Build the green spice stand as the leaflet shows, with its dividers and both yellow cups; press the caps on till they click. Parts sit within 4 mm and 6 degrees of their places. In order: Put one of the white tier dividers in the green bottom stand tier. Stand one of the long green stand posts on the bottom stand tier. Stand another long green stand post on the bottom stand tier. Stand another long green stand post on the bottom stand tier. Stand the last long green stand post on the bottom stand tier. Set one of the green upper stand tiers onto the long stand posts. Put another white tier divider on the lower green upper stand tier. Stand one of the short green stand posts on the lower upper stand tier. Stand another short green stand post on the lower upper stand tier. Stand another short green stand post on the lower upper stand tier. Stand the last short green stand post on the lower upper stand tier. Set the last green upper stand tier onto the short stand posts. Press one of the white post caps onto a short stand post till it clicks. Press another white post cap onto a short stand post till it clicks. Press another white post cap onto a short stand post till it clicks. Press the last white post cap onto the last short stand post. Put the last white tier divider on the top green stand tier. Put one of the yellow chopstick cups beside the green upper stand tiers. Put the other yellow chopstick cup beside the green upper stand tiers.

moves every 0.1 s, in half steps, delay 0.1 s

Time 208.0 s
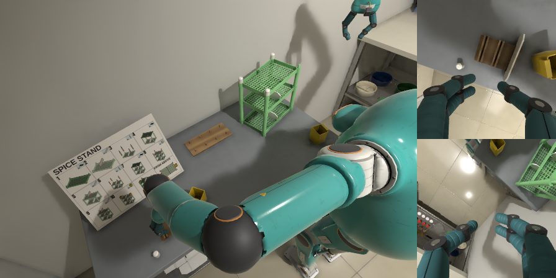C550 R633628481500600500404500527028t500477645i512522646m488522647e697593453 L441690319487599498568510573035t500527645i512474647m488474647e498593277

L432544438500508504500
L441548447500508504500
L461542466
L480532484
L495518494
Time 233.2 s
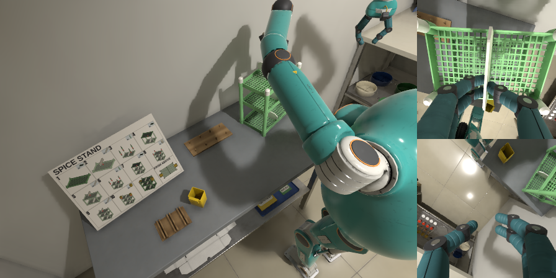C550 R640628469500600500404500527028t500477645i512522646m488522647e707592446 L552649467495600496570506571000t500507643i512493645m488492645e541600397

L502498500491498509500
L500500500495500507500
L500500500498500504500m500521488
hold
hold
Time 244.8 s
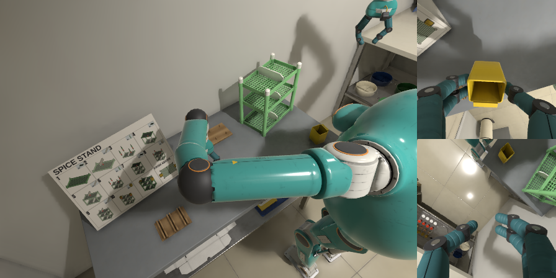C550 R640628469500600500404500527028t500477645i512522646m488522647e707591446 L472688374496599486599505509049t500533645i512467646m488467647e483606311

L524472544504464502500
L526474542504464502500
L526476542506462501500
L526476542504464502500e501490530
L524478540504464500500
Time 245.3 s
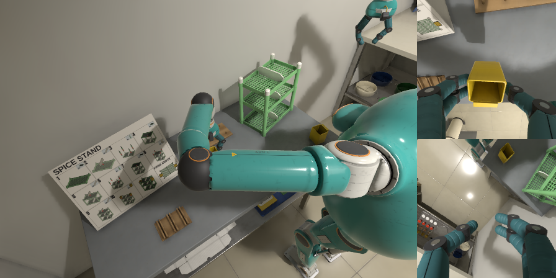C550 R640628469500600500404500527028t500477645i512522646m488522647e707591446 L480680386499600491590505544049t500533645i512467646m488467647e482606318

L524478542504462500500
L524478540504462500500
L526478540504464500500
L526480540504464500500
L524480538504462500500
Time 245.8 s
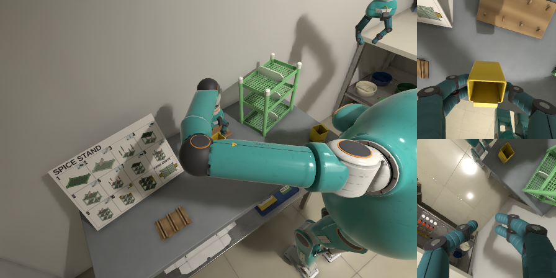C550 R640628469500600500404500527028t500477645i512522646m488522647e707591446 L487674398501600495567503575049t500533645i512467646m488467647e483604328

L526480538504462498500
L526480538504464498500
L526482538504464498500
L523480536504462498500
L525480536502462498500
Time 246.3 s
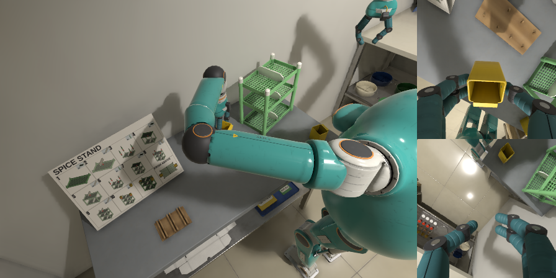C550 R640627469500600500404500527028t500477645i512522646m488522647e707591446 L494669408504600499540499592049t500533645i512467646m488467647e484603334

L525482536502464498500
L525482536502464496500
L525480536504462496500e509488527
L525480536504462496500e509486527
L525480536502464496500
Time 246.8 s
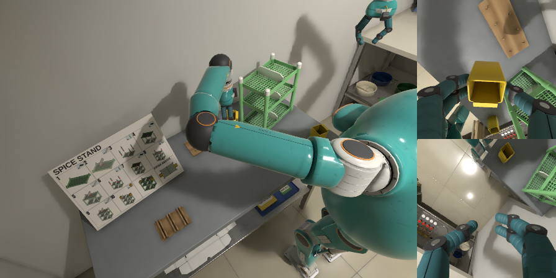C550 R640628469500600500404500527028t500477645i512522646m488522647e707592446 L502663419507600504501496600049t500533645i512467646m488467647e486601343

L525482536502464496500
L525480536502464496500
L527480536501464494500
L527480536501464494500
L527482536499462494500
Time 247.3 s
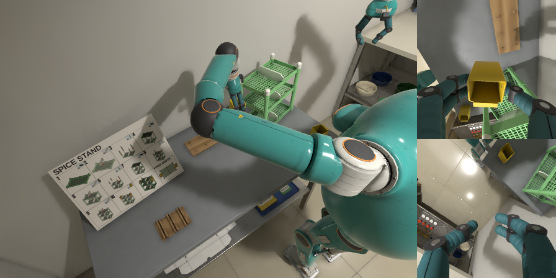C550 R640627469500600500404500527028t500477645i512522646m488522647e707592446 L508658428510599507470496595049t500533645i512467646m488467647e489599350

L528482538499462494500
L530482539501464494500
L532482539501466494500
L532484539499468494500
L527494534500478496500
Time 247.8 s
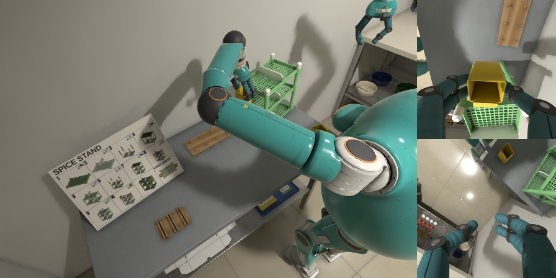C550 R640627469500600500404500527028t500477645i512522646m488522647e707592446 L517652439512599512436499577049t500533645i512467646m488467647e494597360

L520502524502486498500
L511502513
hold
hold
hold
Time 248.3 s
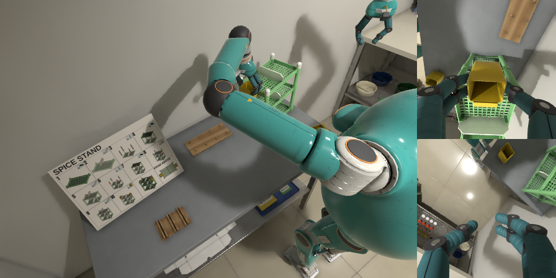C550 R640627468500600500404500527028t500477645i512522646m488522647e707592446 L521652444513598513429499571049t500533645i512467646m488467647e496597363

hold
hold
L498502500
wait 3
L502502500
L504504504
L507506505
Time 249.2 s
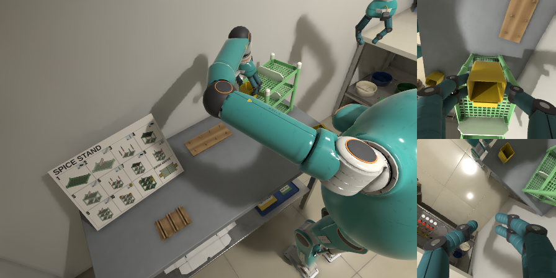C550 R640627469500600500404500527028t500477645i512522646m488522647e707592446 L521653444513598513429499571049t500533645i512467646m488467647e496598363

L507508505
L507508505
L504508504
L502510502
L502512502
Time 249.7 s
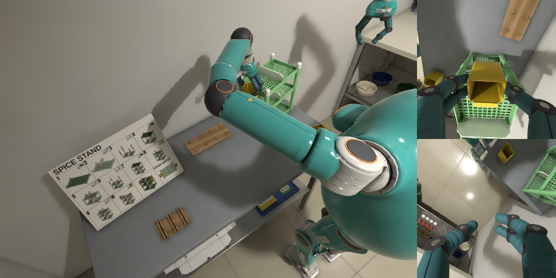C550 R640628469500600500404500527028t500477645i512522646m488522647e707592446 L523655445513598513429499571049t500533645i512467646m488467647e497599365

L500512500
L500512500
L500510500
L500510500
L500512500
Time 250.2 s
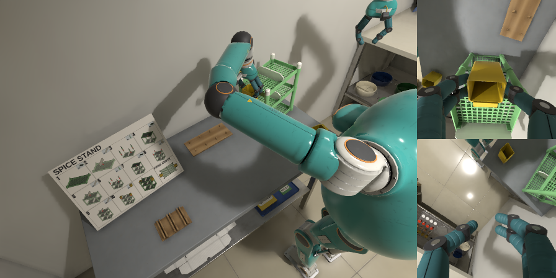C550 R640628469500600500404500527028t500477645i512522646m488522647e707592446 L523658445513598513429499571049t500533645i512467646m488467647e497600365

L500512500
L500510500
hold
hold
Lt500469489m500525493
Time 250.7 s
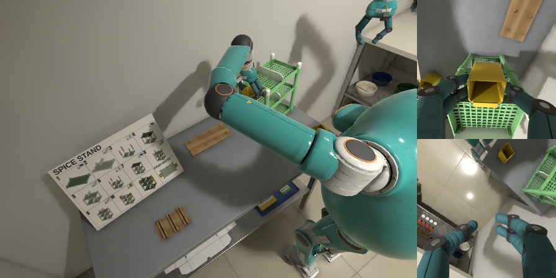C550 R640627469500600500404500527028t500477645i512522646m488522647e707592446 L523660445513598514429499571049t500533645i512467646m488467646e496601365

Lt500485497i500513498m500513498
Lt500501500i500500501m500500501
Lt500502500i500498500m500498500
Lt500500499i500500499m500499500
Lt500501500i500499500m500499500
Lt500502500i500497500m500497500
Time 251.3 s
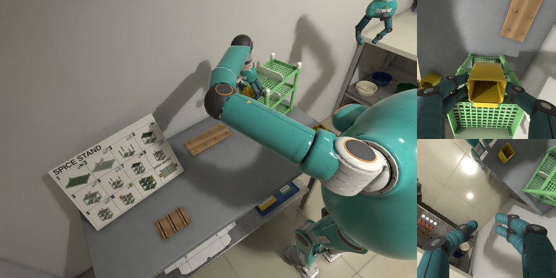C550 R640628469500600500404500527028t500477645i512522646m488522647e707592446 L523661445513598513429499571054t500536645i512465646m488465647e496601365

Lt500507500i500493500m500493499
Li500495500m500494500
Lt500504501m500497500
hold
hold
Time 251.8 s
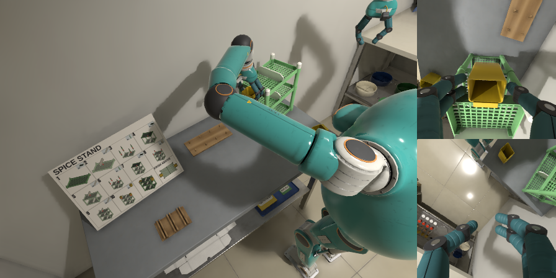C550 R640627469500600500404500527028t500477645i512522646m488522647e707592446 L523661445513598513429499571066t500543646i512459647m488459647e496601365

hold
R495500492500494500500t500491500i500509500m500509500 L502486500
R489502485502488500500t500483500i500517500m500518500 L500468496498500500500
R477512474502478498500t500480500i500520500m500521500 L491446485
R471526467500470496500 L481432470496500502500
R467534465500464496500i500508500 L469434447494500505500
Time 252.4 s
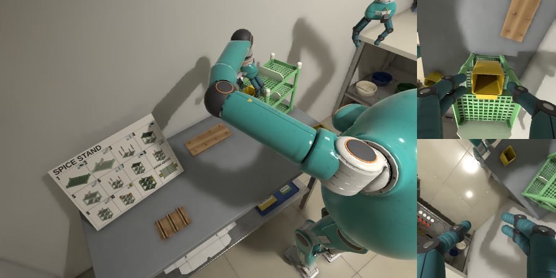C550 R637629464501600501401501514062t500460645i512539646m488539647e705592448 L522652443512598512429500571066t500543646i512459647m488459647e496596362

R469534465500464498500 L461446425493500507500e480462440
R471534465500464498500 L458458414491500507500e477466430
R473536468500462496500 L459466409491500507500
R475538470500462496500 L459474407491500507500
R475534472500462496500 L459474407491500507500
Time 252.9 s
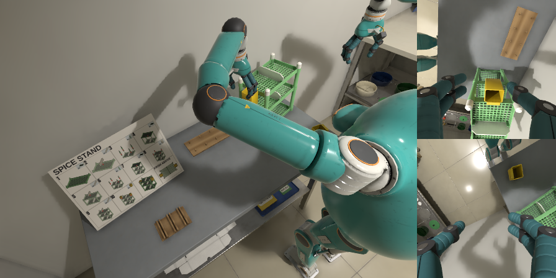C550 R629639455505600502402505479071t500455645i512544646m488544647e698595453 L511639421506600506429500571066t500543646i512459647m488459647e490588343

R475534472500462496500 L461482407491500507500
R477536474500462496500 L464492417493502507500
R478536476498464496500e471510513 L474502442494500505500
R478536476498464496500 L485510467496500502500
R478534478498462496500 L493508485
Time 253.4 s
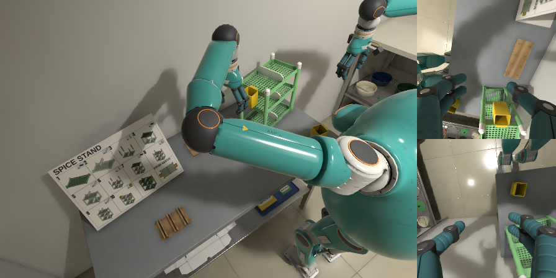C550 R623648449507600503414508449071t500455645i512544646m488544647e692598456 L502636401501600500429500571066t500543646i512459647m488459647e487587328

R480538478498462496500
R480534478498462496500
R480534478498462496500
R480534478498462496500
R480534478498464496500
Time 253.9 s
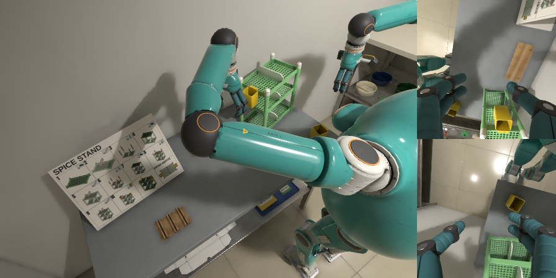C550 R616659442510599504442510419071t500455645i512544646m488544647e680605461 L501637399500600499430501571066t500543646i512459647m488459647e487587326

R480534480497464494500
R480534480497462494500
R480534480498462496500
R482534480498464496500
R482536480495464494500
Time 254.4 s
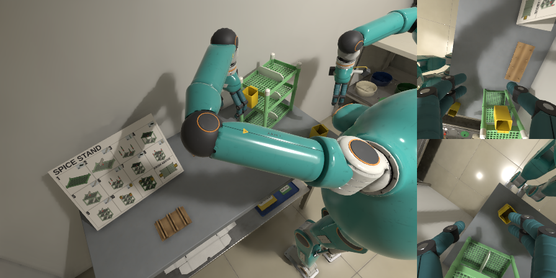C550 R611668437514599506474509404071t500455645i512544646m488544647e670612464 L501637399500600499430501571066t500543646i512459647m488459647e487587326

R480536480495462494500
R478536478495462494500 L500502500
R478536478495464494500
R478538478496464496500
R478540478496464496500e458520498
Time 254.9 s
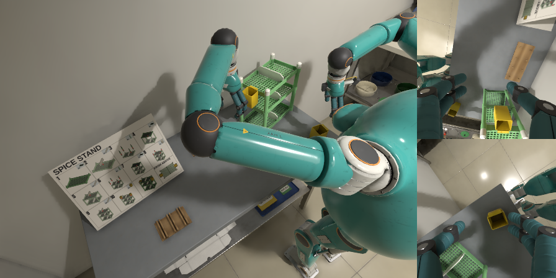C550 R605678431517598507509505401071t500455645i512544646m488544647e659619464 L501638399500600499430501571066t500543646i512459647m488459647e487587326

R476542476495464494500
R476544478495466494500
R482540484496476496500
R491532491498488498500
R496518496
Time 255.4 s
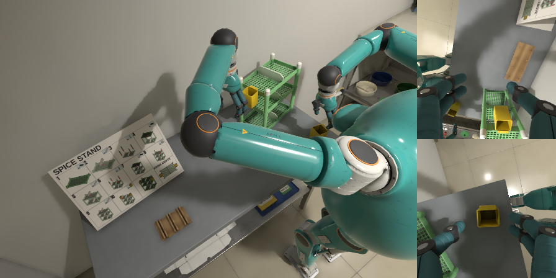C550 R599690426520598508537500407071t500455645i512544646m488544647e649626463 L501637399500600499430501571066t500543646i512459647m488459647e487588326

hold
hold
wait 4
R500502498
hold
R500500500
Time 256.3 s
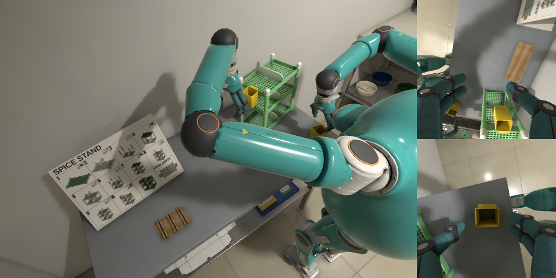C550 R599691426519598508538500407071t500455645i512544646m488544647e649626463 L501638399500600499430501571066t500543646i512459647m488459647e487588326

hold
R500502500
R500510500
R502518500
R502532500500502502500
R500544500
